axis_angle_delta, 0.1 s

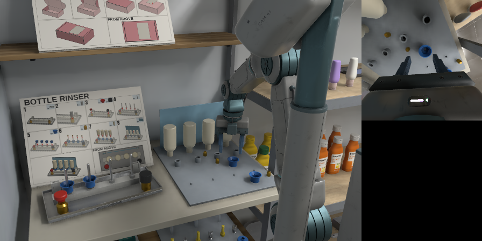R 500 -54 74, 0 0 -100, -50 -87 0, 58. Base. Camera -457 497 633, 87 -33 -38, -35 -94 0

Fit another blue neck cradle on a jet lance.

position: 0.0 -1.3 -0.7; rotation: -0.80 -0.60 -0.07 0.3
base: 0.0 0.0 0.0
